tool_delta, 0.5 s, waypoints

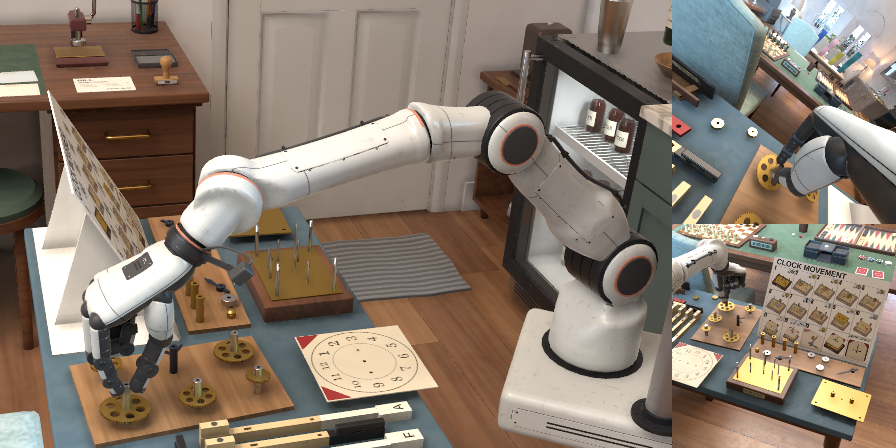R -226 845 1179, -5 100 -2, -93 -5 -37, 0, tips 21 51 177, 23 78 178, 9 62 96, -14 58 85, -30 57 77. Base. Camera 913, 3 45 89, 100 -7 0

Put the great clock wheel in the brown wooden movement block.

R500501485501500500501t501506498i500495498m500501495r500502496l500501496 B500500500
